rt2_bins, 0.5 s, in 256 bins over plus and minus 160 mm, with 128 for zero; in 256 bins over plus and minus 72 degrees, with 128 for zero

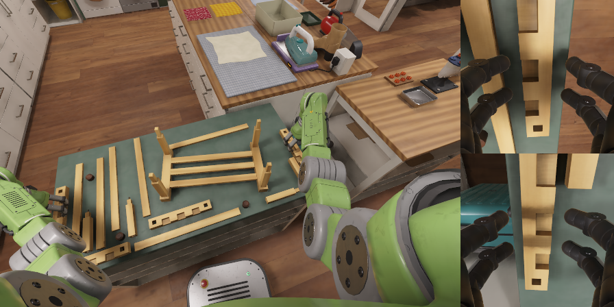R 578 -410 51, 2 -4 -100, -18 98 -4, 53, tips 18 -35 147, 18 34 146, -18 34 147, -18 -34 146. L 454 590 51, 0 5 -100, -11 99 5, 53, tips 19 34 146, 18 -34 146, -18 -34 146, -18 34 146. Base. Camera 104 -12 806, 54 -10 -84, -19 -98 0

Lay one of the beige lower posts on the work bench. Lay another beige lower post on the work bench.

0 116 140 159 102 129 150 145 128 128 128 128 128 128 128 128 128 128 128 128 133 103 144 155 131 106 146 128 128 128 128 128 128 128 128 128 128 128 128 128 128 128
